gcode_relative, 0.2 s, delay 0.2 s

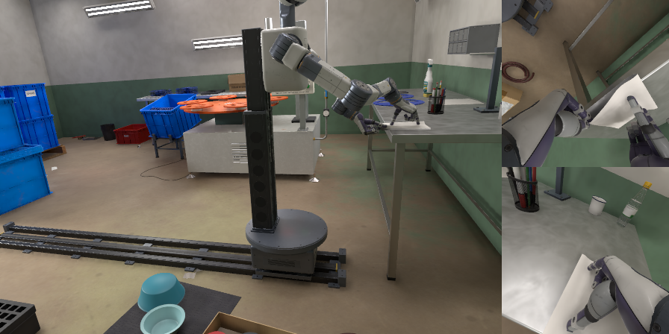R 593 107 811, 0 30 -95, 100 0 0, 72, tips 14 -13 123, 15 106 124, 6 44 74, -10 40 67, -21 39 60. L 487 12 814, 99 -15 1, 0 4 100, 0, tips 10 -46 124, 22 -47 125, 6 -45 63, -10 -43 56, -22 -42 51. Base. Camera 302 -1618 1146, -27 91 -30, 96 26 -7

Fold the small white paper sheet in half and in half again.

T1 G91 G1 X12.9 Y9.5 Z8.3 A0.0 B0.0 C0.0 S71.4
